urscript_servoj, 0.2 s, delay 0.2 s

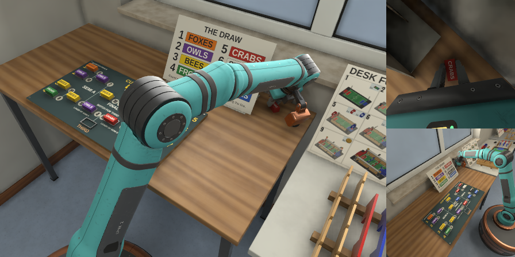R joints 5 25 82 26 66 99, 930 6 827, 17 38 -91, 92 -40 0, 25. Camera 108 -400 1556, 49 51 -71, 72 -69 0
servoj([0.0954, 0.4416, 1.4375, 0.4487, 1.1534, 1.7256])
rq_move(197)

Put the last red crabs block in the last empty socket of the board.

servoj([0.1028, 0.4319, 1.4267, 0.4457, 1.1755, 1.7284])
rq_move(254)
